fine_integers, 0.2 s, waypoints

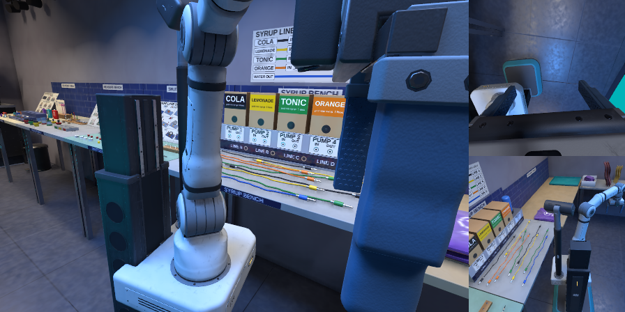R 350 -329 286, 0 0 -100, 0 -100 0, 110. Base. Camera 325 -469 348, -34 90 -27, 93 36 4
35041,-32928,28562,31413,-4,28,11000,0,0,0

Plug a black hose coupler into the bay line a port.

35002,-32941,28566,31413,-4,30,11000,-7,24,824
